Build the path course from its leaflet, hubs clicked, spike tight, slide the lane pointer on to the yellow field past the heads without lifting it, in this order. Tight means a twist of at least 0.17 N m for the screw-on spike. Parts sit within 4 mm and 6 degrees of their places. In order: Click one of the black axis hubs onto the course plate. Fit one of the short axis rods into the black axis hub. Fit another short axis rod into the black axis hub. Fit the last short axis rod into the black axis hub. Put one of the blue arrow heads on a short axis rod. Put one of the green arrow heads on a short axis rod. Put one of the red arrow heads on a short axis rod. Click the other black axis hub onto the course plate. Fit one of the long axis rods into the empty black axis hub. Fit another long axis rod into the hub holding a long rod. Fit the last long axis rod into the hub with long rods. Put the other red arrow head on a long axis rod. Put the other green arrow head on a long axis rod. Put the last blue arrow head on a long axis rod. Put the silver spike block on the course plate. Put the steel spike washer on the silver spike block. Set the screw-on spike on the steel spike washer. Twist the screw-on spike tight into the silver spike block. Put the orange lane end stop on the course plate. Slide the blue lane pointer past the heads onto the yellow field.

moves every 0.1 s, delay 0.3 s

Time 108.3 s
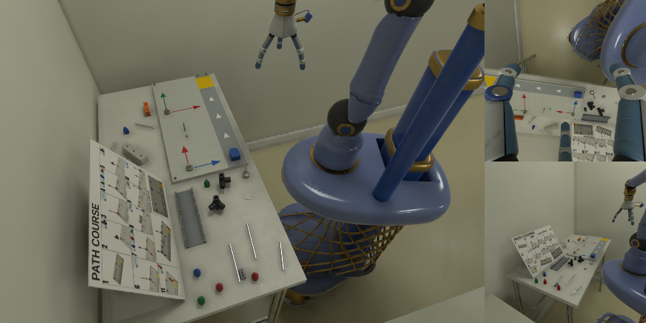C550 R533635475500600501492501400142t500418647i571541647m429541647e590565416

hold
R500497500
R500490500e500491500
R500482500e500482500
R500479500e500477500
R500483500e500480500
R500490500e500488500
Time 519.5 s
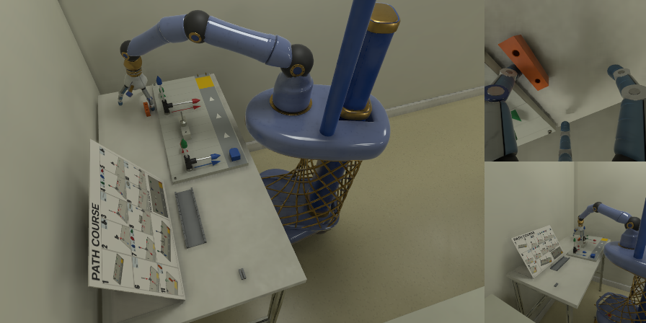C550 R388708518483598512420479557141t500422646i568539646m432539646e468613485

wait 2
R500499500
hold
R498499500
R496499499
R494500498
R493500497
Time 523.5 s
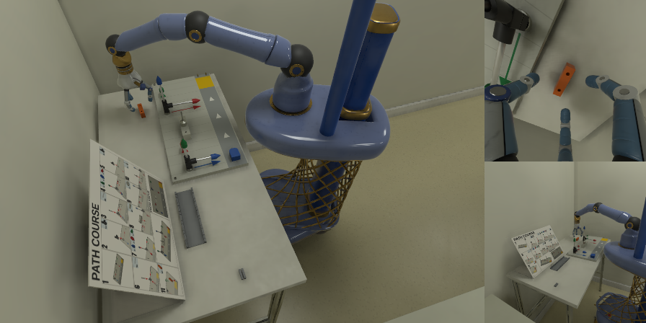C550 R392701503501600500405500469071t500450647i536520647m466520647e468615487

Rt500512500i496498500
Rt500502499i496498499m504498499
Rt500508498i487492496m513493496
Rt500504500i500499500m500500501
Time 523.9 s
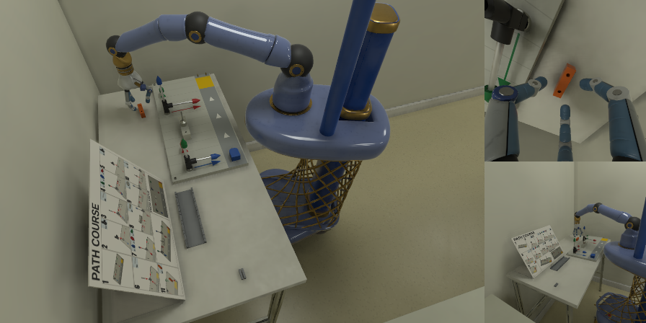C550 R392701503500600500405500469052t500463647i528517647m472516647e468615487

Rt500509499i493496498m507496498
Rt500501501i506503502m494503502
R500501500
R500506500500498500500
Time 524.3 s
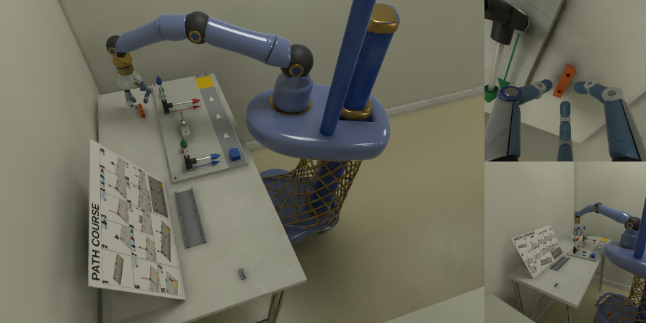C550 R392701503500600500405500469038t500470646i522513645m478513646e468615487

R500511500500495501500
R500514500500495501500t500499500i501501500m499501500
R501514500500496500500
R500513500
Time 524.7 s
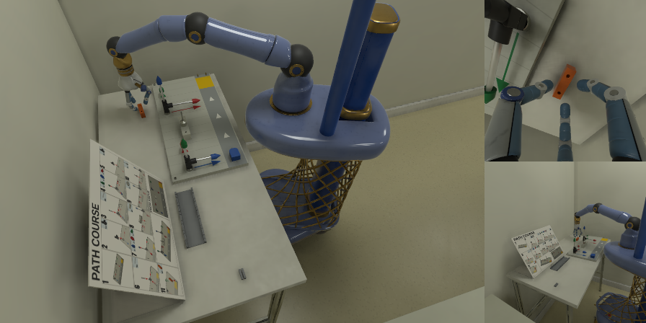C550 R392703503500600500406500466045t500470647i527515647m474515647e468616487

R500511500
R500509499
R500507499
R500504500
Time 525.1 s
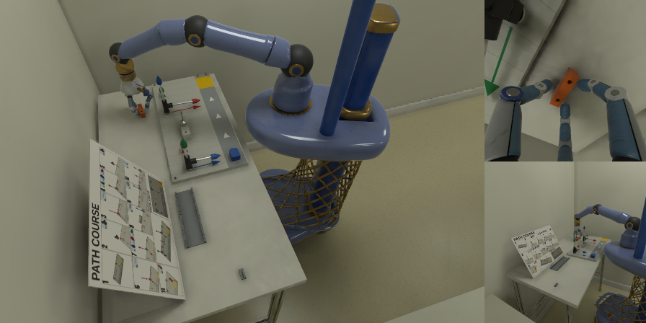C550 R392709503500600500407500463046t500469647i527515647m473515647e467619488

hold
hold
hold
Rt500505500i496498500m504497500
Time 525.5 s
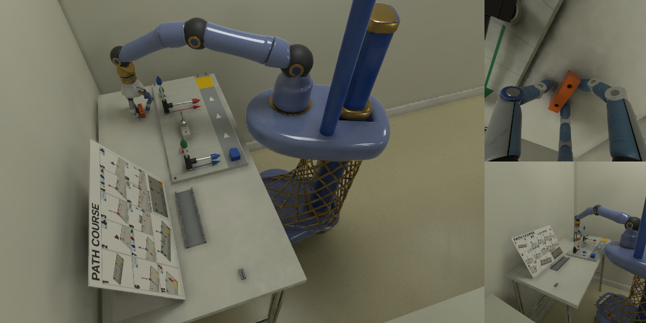C550 R392711503500600500407500463046t500469647i527515647m473515647e467620488

hold
Rt500505500i496498500m504497500
Rt500505500i496498500m505498500
Rt500505500i496498500m505498500
Rt500505500i496497500m505498500
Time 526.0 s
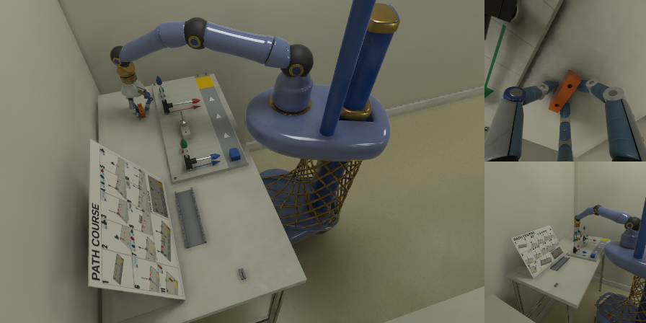C550 R392711503500600500407500463037t500474647i524514647m477513647e467620488

Rt500505500i496497500m505497500
Rt500505500i496497500m505497500
Rt500499500i495497500m500499500
Rt500499499i495497499
